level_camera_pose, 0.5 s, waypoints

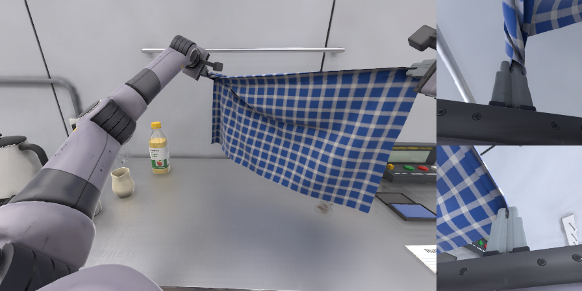R 422 1 421, 32 3 95, 31 -95 -8, 3. L -56 2 773, 19 26 95, -46 87 -14, 3. Head 47 22. Camera 447, 0 37 93, 100 0 0
R605500355532503595531405492003 L486501443519526595454587486003 E500500

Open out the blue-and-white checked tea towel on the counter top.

R606500355532503595531405492005 L485501440532525591455589492005
